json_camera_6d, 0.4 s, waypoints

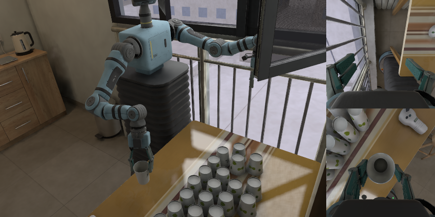R -89 244 1076, 6 98 19, -99 4 12, 66. L 490 -138 1363, 10 84 53, -62 47 -63, 120. Camera 902, -10 -84 -53
{"right": {"position": [-0.089, 0.244, 1.076], "rotation": [-0.112, 0.192, -0.975, -0.992, 0.041, 0.122], "gripper": 0.066}, "left": {"position": [0.490, -0.138, 1.363], "rotation": [0.781, 0.263, -0.567, -0.617, 0.471, -0.631], "gripper": 0.120}}

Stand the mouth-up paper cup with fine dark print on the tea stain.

{"right": {"position": [-0.010, 0.192, 1.156], "rotation": [0.303, 0.132, -0.944, -0.926, 0.276, -0.259], "gripper": 0.065}, "left": {"position": [0.491, -0.138, 1.363], "rotation": [0.780, 0.263, -0.567, -0.617, 0.470, -0.631], "gripper": 0.120}}
